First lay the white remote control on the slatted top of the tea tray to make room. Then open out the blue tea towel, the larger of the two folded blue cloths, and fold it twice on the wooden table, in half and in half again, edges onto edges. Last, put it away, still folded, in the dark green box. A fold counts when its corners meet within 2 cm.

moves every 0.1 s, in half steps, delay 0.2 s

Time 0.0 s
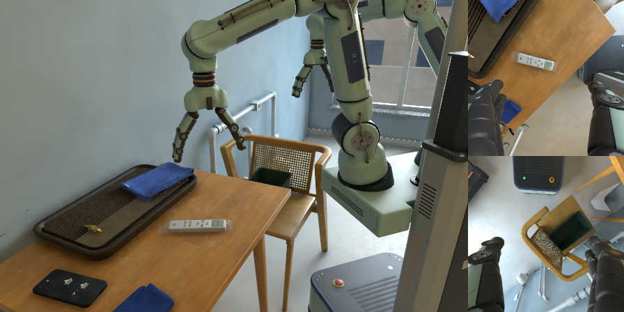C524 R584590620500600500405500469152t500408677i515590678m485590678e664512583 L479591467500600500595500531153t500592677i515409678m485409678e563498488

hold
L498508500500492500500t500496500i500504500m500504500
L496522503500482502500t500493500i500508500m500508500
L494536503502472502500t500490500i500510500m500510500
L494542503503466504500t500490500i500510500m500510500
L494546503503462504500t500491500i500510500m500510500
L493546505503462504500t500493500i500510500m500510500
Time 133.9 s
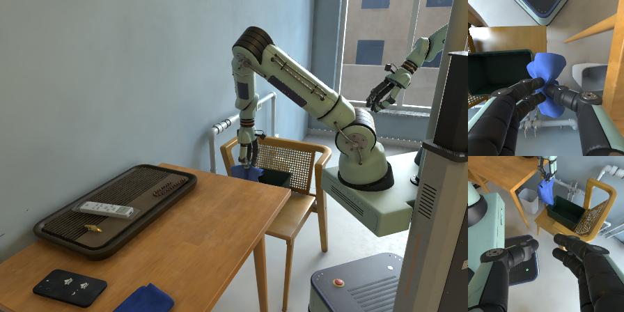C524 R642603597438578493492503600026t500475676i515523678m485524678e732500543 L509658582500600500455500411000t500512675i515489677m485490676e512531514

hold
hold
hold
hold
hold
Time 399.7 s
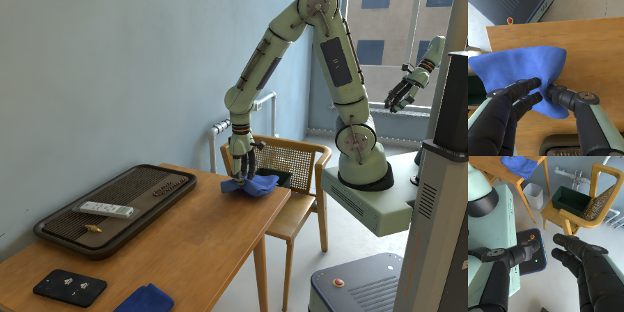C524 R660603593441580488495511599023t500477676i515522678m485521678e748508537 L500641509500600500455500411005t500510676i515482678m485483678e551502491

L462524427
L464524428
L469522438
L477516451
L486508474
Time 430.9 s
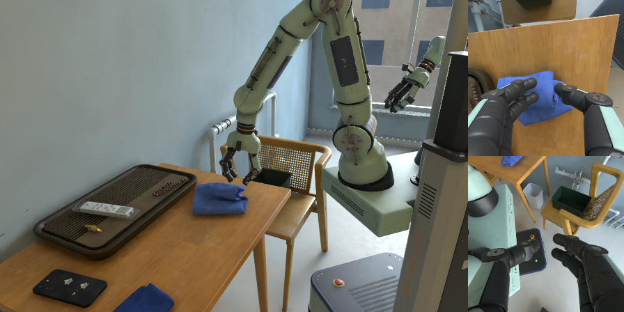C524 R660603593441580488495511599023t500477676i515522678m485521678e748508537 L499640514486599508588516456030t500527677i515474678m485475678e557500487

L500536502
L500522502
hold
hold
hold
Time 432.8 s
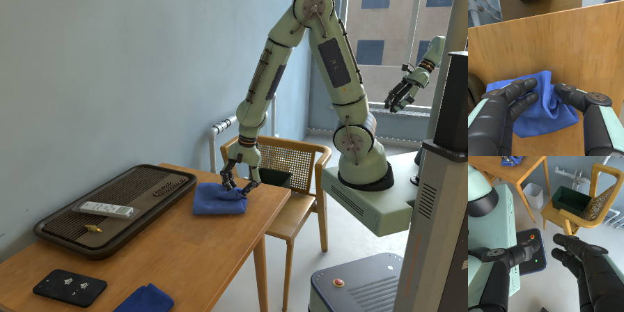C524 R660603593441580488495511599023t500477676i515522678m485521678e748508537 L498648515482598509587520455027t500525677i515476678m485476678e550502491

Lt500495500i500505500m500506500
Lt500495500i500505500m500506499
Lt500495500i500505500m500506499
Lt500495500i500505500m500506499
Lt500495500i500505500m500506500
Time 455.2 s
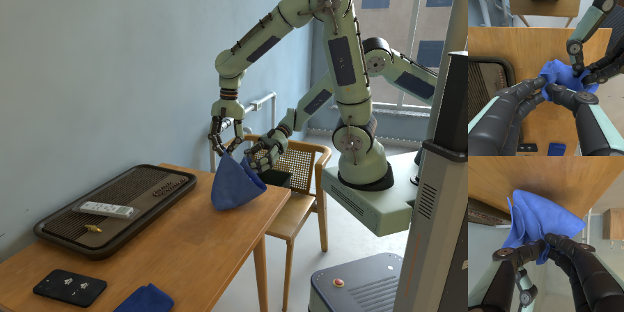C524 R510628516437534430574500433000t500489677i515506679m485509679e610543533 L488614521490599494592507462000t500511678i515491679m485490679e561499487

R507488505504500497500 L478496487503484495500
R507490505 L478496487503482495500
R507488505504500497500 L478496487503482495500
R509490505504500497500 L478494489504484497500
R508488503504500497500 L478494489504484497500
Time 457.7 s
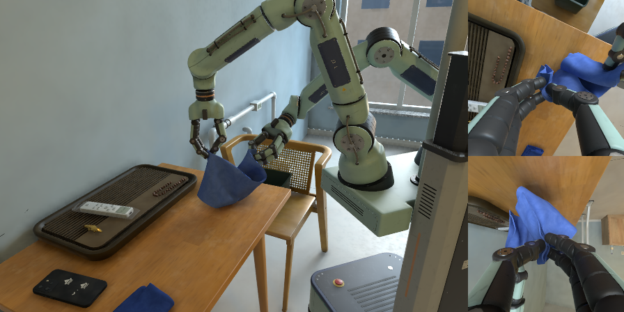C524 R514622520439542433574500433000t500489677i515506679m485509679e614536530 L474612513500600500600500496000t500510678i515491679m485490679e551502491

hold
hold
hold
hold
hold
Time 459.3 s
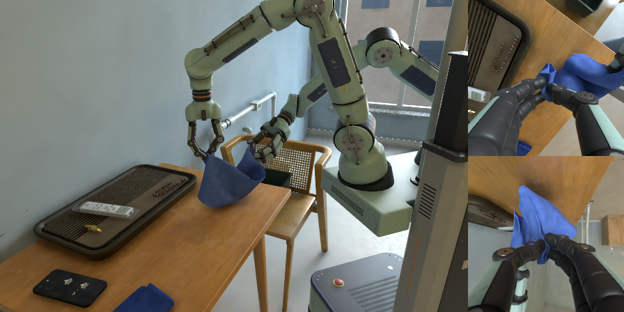C524 R512620522440543433575500434000t500489677i515506679m485509679e614536531 L471611507500600500597500522000t500510678i515491679m485490679e550502491

R488488514 L475492453500440500500
R486488514502498500500 L475492453500442500500
R486486512502498500500 L475492451498442500500
R486486512502498498500 L475492451498440500500
R486488514502498498500 L477494453500440500500
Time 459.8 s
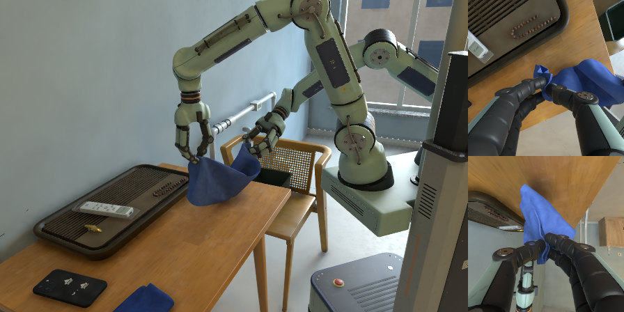C524 R509618525442545432576501435000t500489677i515506679m485509679e613537534 L465609496500600500576500565000t500510678i515491679m485490679e547504491

R486490516502498500500 L479494450500442500500
R486490514502498500500 L483494448500442500500
R486490514502496500500 L485494448500440500500
R486490514502496500500 L485494450498442502500
R486492514 L487496447498442502500
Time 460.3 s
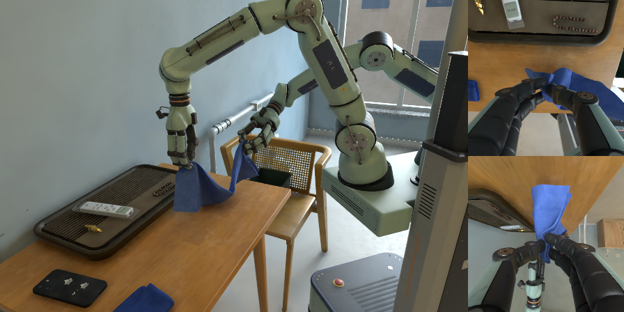C524 R505614529445547431578501437000t500489677i515506679m485509679e612540537 L459607482501600500527499596000t500510678i515491679m485490679e541506491

R486492514500498498500 L489496447500442500500
R486494514502496498500 L488496445500440500500
R484492514 L489498447500440500500e483512490
R486492514502498500500 L493498447498442500500
R486492516500498500500 L492496445498442500500
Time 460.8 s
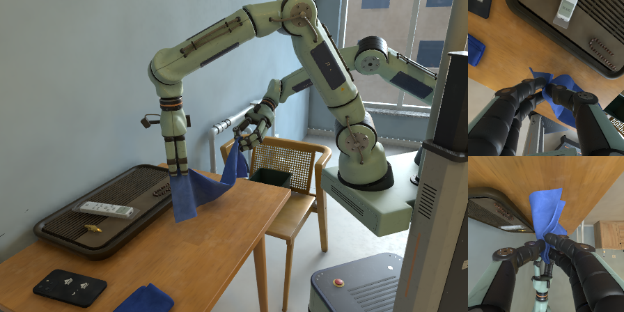C524 R501613532447549430580500440000t500489677i515506679m485509679e609544541 L455606468500600500474500597000t500510678i515492679m485490679e537509490

R484494516500496500500 L491496449500442500500
R484494514 L491498451500444500500
R488494512502498500500 L493498452500450500500
R491496509502498500500 L495498464498462500500
R495496507 L497498478498474502500
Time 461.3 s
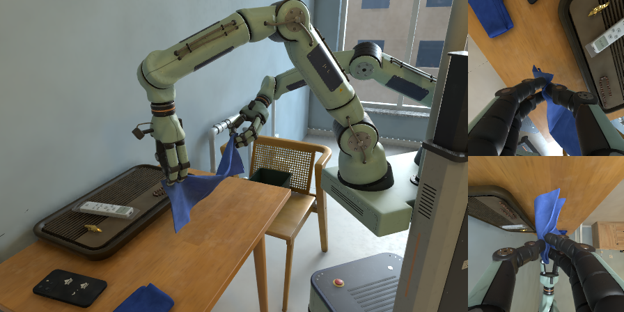C524 R497611536449549429581500442000t500489677i515506679m485509679e607548544 L453606456501600500433500575000t500510678i515492679m485490679e533512489

R497498505 L499500490
L501500494500496500500
L500500498
hold
hold
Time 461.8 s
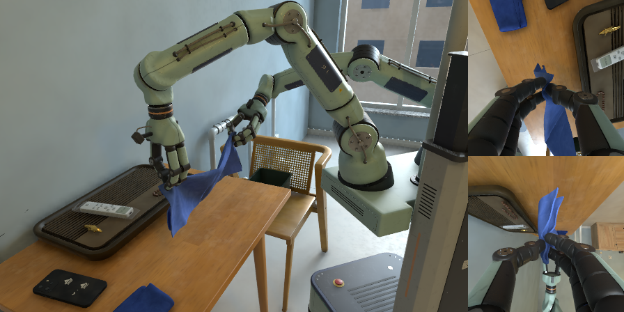C524 R496611537450550429582501442000t500489677i515506679m485509679e607550546 L453605452500600500422500563000t500510678i515492679m485490679e531513488

hold
hold
hold
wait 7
R477500511502506498500 L475496508500494500500
R454500520502514498500 L447496513500488500500
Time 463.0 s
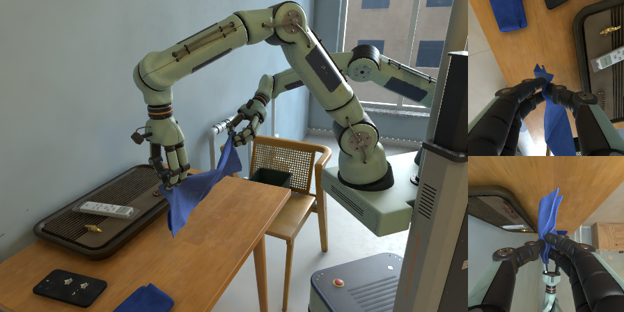C524 R496611537450550429582501442000t500489677i515506679m485509679e607550546 L453606452500600500422500563000t500510678i515492679m485490679e531514488

R439510527504522497500 L430506518502484500500
R447520524504526497500e484530484 L437518513502484500500
R481536507502518498500 L477540495500488502500
R519552489 L520560481
R544558480502502502500 L550568471
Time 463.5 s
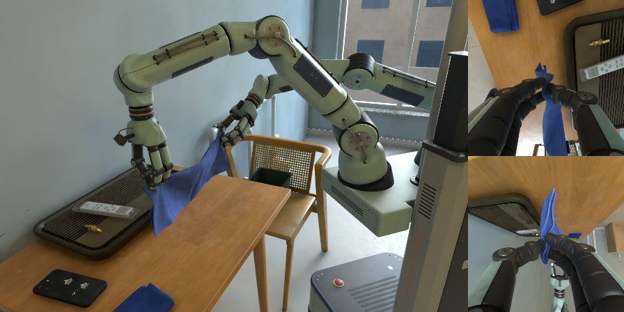C524 R485614542442553438573500431000t500489677i515506679m485509679e604557546 L440608455501600500416500554000t500510678i515492679m485490679e521522489

R553556473505500503500 L560564467503500506500
R555554472511496507500 L562564467506498511500
R557550472515492508500 L566560467508496515500
R557546472517490510500 L568558468508494517500
R557548472517490510500e513476464 L568556466509494519500
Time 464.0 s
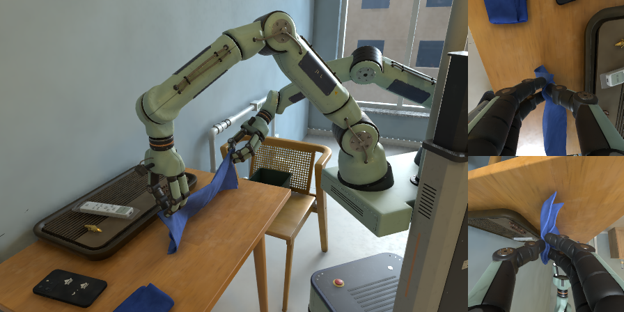C524 R498629535440554441573508432000t500489677i515506679m485508679e607549537 L454627446494600504415493552000t500510678i515492679m485490679e526518486

R553542473517492510500 L562552469508496517500
R549538475516492510500 L556544470508496515500
R543530478514492510500 L549538475508496513500
R542528480513492508500 L545534478506496511500
R539524478513490508500 L544530480506496511500
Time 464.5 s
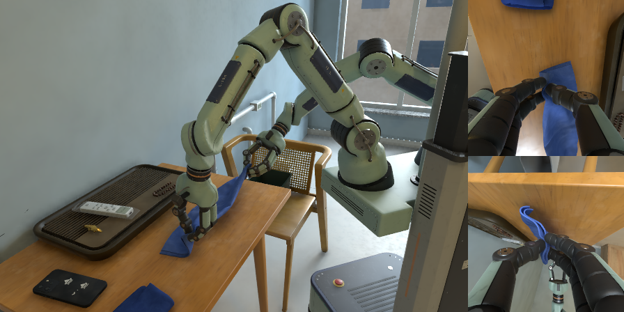C524 R511640529438556445576524440000t500489677i515506679m485508679e610543529 L469640438480597511415477547000t500510678i515492679m485490679e531515480

R540524480511490509500 L543530478506496511500
R536522483509492509500 L542528480505498509500
R532520485509494509500 L536524483505498507500
R521512489 L523514489505498505500
R507504495502498502500
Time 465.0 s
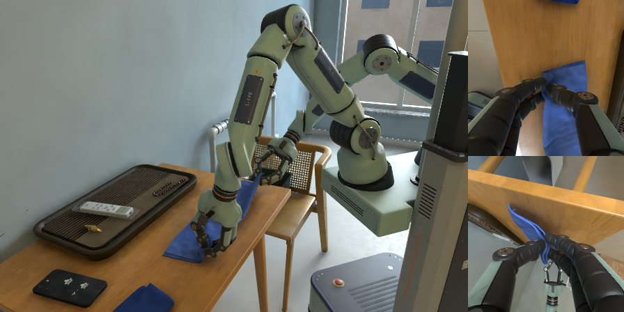C524 R521646524438557446577536448000t500489677i515506679m485508679e612541526 L479647433471594515416467543000t500510678i515492679m485490679e531516475

R500500500
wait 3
Rt500508496i500495497m500493497 Lt500492497i500505498m500505498
Rt500500498i500503499m500501499 Lt500500498i500498499m500498499
Rt500492499i500512499m500510499 Lt500509498i500490499m500492499
Rt500489500i500514500m500512500 Lt500512499i500488500m500490500
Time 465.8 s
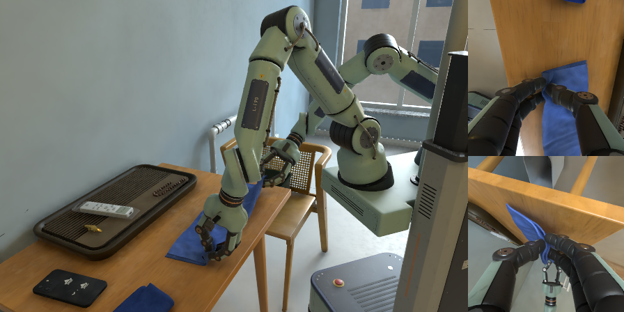C524 R521647524438557446578537449000t500489677i515506678m485508679e612540526 L480648433470594516416466543000t500510678i515492679m485490679e531517474

Rt500490500i500512500m500512500 Lt500511500i500489500m500490500
Rt500495500m500506500 Lt500506500i500494500m500495500
Lt500501500i500498500m500498500
hold
hold
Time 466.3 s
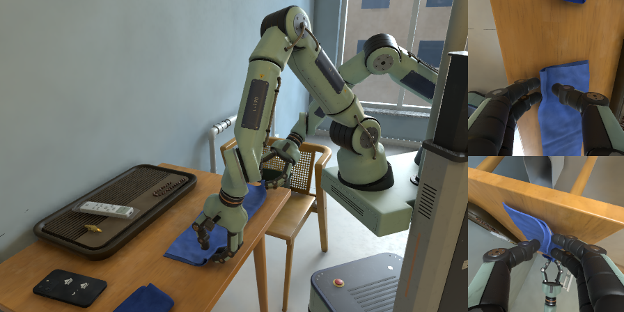C524 R522647524438557446578537449021t500477676i515521678m485521678e612540526 L480648433470594516416466543022t500523676i515479678m485479678e531517474

hold
R517492518e505492505 L504480499
R531486536 L508460499
R543478547 L508448501
R547476548502498502500 L507452509500500498500
R557472551511494505500 L501460522497502492500
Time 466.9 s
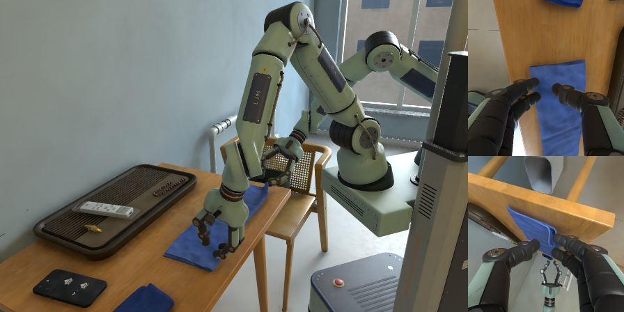C524 R527644529437557447577537449021t500477676i515521678m485521678e614537529 L481641433469594516416466543021t500522676i515479678m485479678e535513476

R570468555521488509500e538452523 L497466535492502487500
R579462558526484513500e547446520 L494470545490500483500
R585460557530482512500e553442521 L491474554491500481500
R587458559530482512500e560440522 L490476558491500479500
R587458559530482512500e564442523 L490476558489500479500
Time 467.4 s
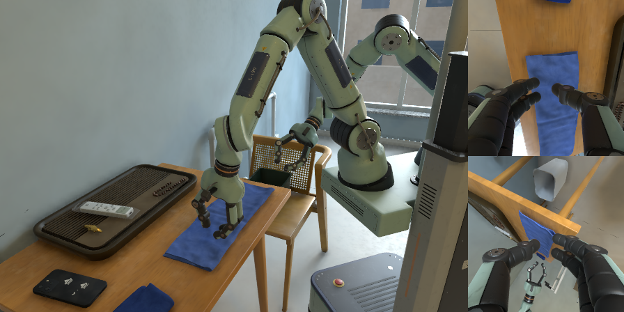C524 R545636543437561451578552465021t500477676i515521678m485521678e625524535 L481633442480597510413478545021t500522676i515479678m485479678e543507483

R587460559530482512500e566446525 L492480558489500481500
R589458556532480512500e572446524 L494482557489500481500
R590460554534480511500e578448522 L494486555492500483500
R592462554534478511500e583450519 L495490553494500487500
R594466552538476511500 L499494551
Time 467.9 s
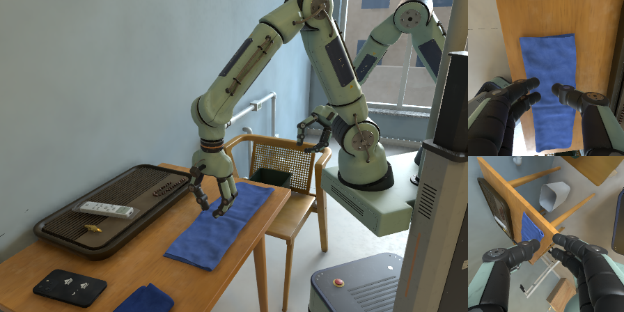C524 R566626557437565458575566490021t500477676i515521678m485521678e639512540 L479628455495600502411495546021t500522676i515479678m485479678e546505486

R595468547542474510500 L500494546
R599468545544474510500 L500498546
R599468545544474510500 L500500546
R599470545544474510500e622468505 L502502546
R597472543544474510500e628476506 L502502546500500500500
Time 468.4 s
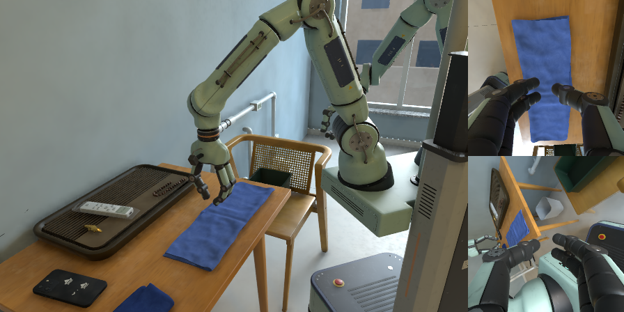C524 R593616571437572471564569534021t500477676i515521678m485521678e670498545 L479627469500600500411500546021t500522676i515479678m485479678e548504488

R588474538540476509500e628484508 L502504540
R577478534533480507500 L501504536
R567480531529484506500 L502502532
R552484525523486503500 L501502524
R539488519518488501500 L502500518
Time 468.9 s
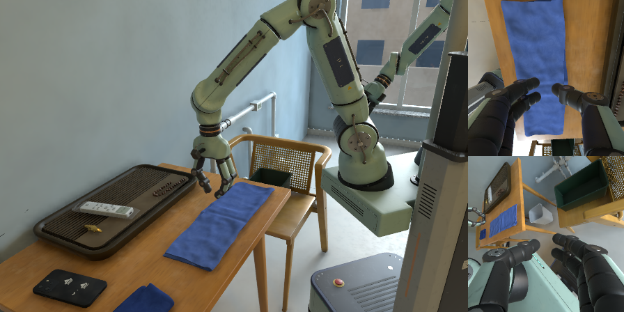C524 R613611579435574482550559563021t500477676i515521678m485521678e696494547 L480627478500600500411500546021t500522676i515479678m485479678e549503488

R532492516516490502500 L500502516
R532492516514492502500 L500502516
R532490516512492502500e609540541 L502500516
R532490516512492502500 L502500516
R532490516514490502500 L500502514
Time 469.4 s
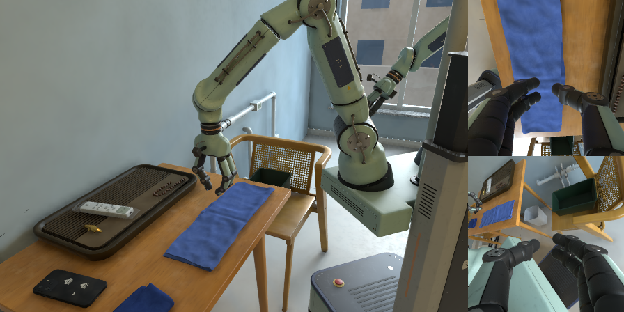C524 R624608584435574487540549577021t500477676i515521678m485521678e729502556 L480628483500600500411500546021t500522676i515479678m485479678e549503489

R524492513510492501500 L499502510
R511496507
hold
L500500500
hold
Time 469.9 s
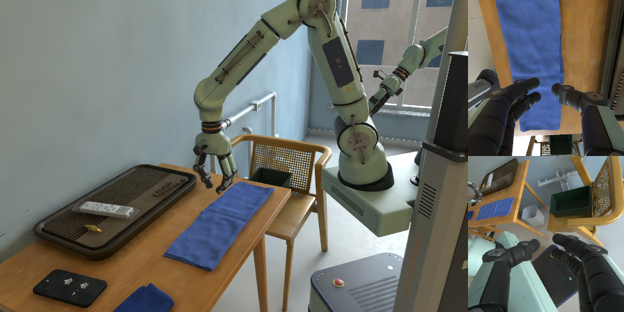C524 R629606587434575489536544582021t500477676i515521678m485521678e740506557 L480628486500600500411500546021t500522676i515479678m485479678e549503489

L502506500
L504532499
L508558501
L512576500
L510578501500498500500
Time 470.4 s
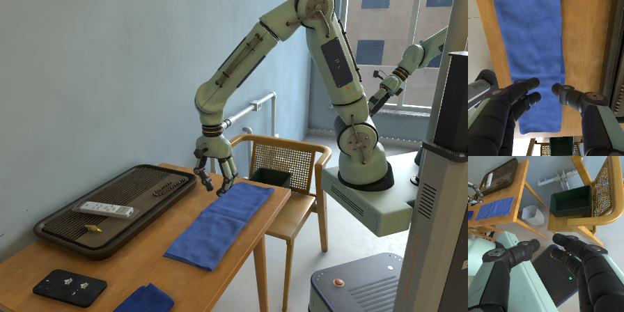C524 R629606587434575489536544582021t500477676i515521678m485521678e739506557 L481632486500600500411500546021t500522676i515479678m485479678e548503489

L508570499
L504552499
L502526500
hold
hold
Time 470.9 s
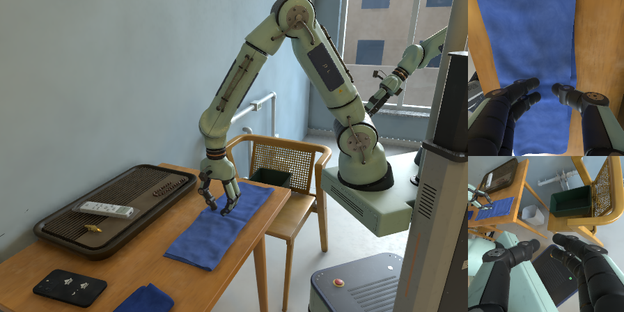C524 R629606587434575489536544582021t500477676i515521678m485521678e739506557 L483649486500600500411500545021t500522676i515479678m485479678e537509491

hold
L500500500
L500504500
L500508500
L500510500
L500512500
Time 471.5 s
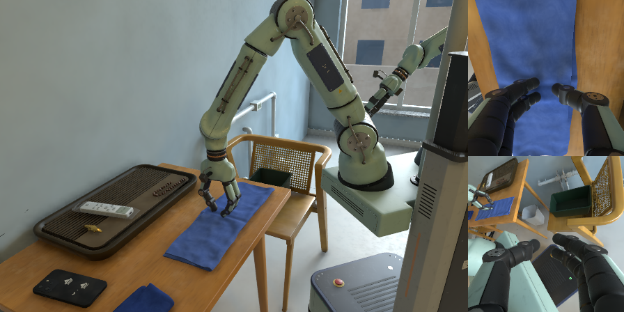C524 R629606587434575489536544582021t500477676i515521678m485521678e739506557 L482650486500600500411500545021t500522676i515479678m485479678e536510491

L500512500e491506493
L500512500
L500512500
L500500500
L500498500t500501500
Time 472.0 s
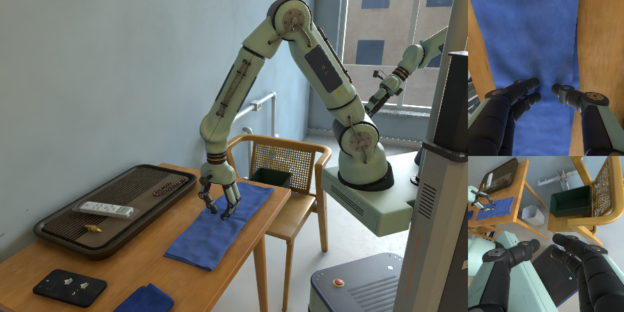C524 R629606587434575489536544582021t500477676i515521678m485521678e739506557 L482652486500600500411500545021t500522676i515479678m485479678e534511490

hold
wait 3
Lt500499500i500503500m500502500
Lt500496500i500505500m500505500
L500502500i500505500
Lt500496500i500505500m500505500
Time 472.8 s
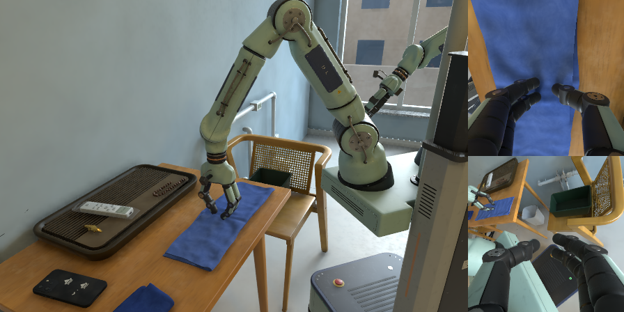C524 R629606587434575489536544582021t500477676i515521678m485521678e739506557 L482652486500600500411500545020t500522676i515480678m485480678e535511490

Lt500496500i500505500m500505500
L500502500t500496500i500505500m500505500
Lt500496500i500506500m500505500
Lt500496500i500506500m500505500
L500504500t500495500i500506500m500505500
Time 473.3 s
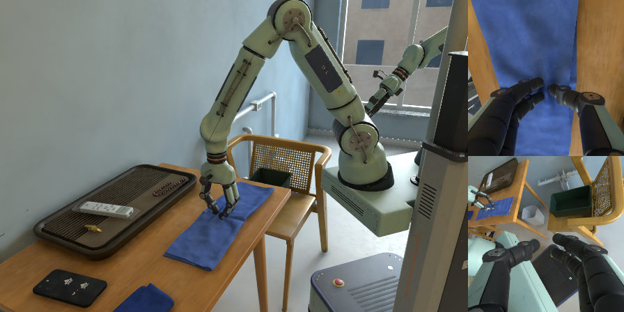C524 R629606587434575489536544582021t500477676i515521678m485521678e739506557 L482652486500600500411500545006t500516676i515488678m485488678e535511490

Lt500495500i500506500m500505500
L500502500t500495500i500506500m500505500
Lt500499500i500506499m500506500
Lt500497499i500504498m500502499
Lt500493497i500506497m500505498
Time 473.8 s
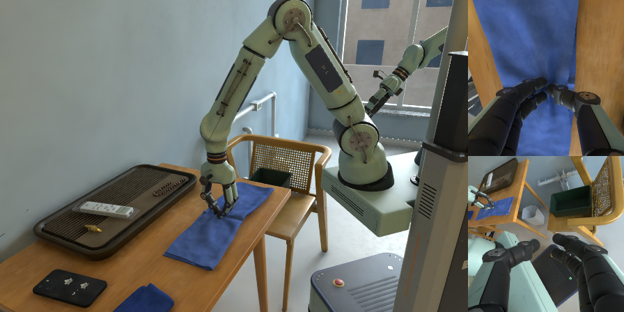C524 R629606587434575489536544582021t500477676i515521678m485521678e739506557 L483652486500600500411500545000t500513678i515493680m485493679e535511490

Lt500490496i500508496m500506497
L500502500t500489496i500509496m500507497
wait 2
L498492502
L496482503
L494476503
L496476501
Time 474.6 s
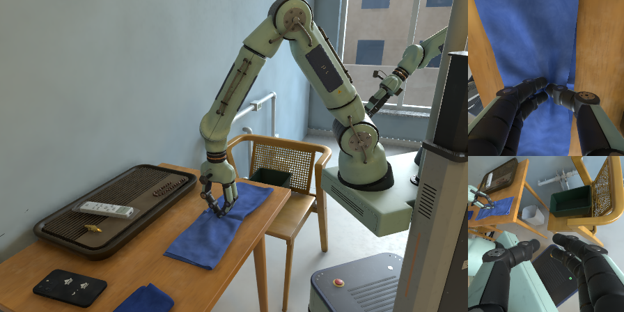C524 R629606587435575489536544582021t500477676i515521678m485521678e739506557 L482651486500600500411500545000t500511677i515493679m485493679e535510490

L498484500
hold
hold
hold
L506484497
L509468495
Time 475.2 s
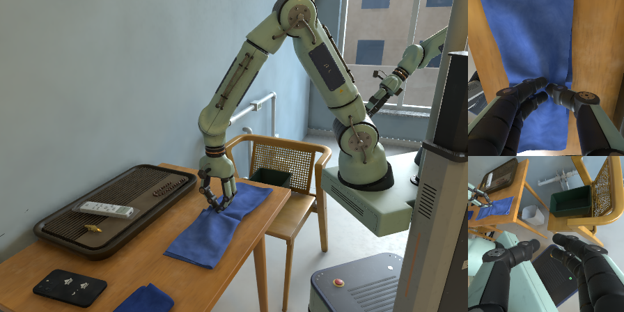C524 R629606587435575489536544582021t500477676i515521678m485521678e739506557 L482647486500600500411500545000t500511677i515493679m485493679e538509490

L513460494
L513466494
L508480497
L502492500
hold
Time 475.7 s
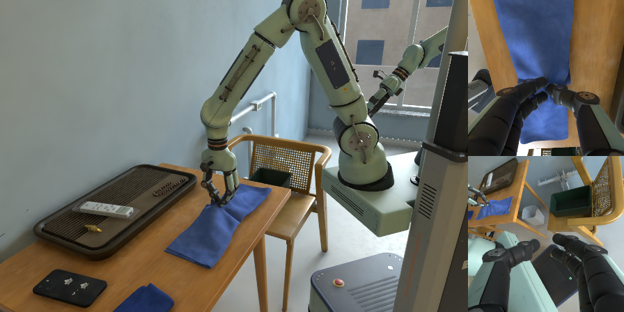C524 R629606587435575489536544582021t500477676i515521678m485521678e739506557 L484640485500600500411500545000t500511677i515493679m485493679e545505489

hold
hold
hold
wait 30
L490514503
L481528509
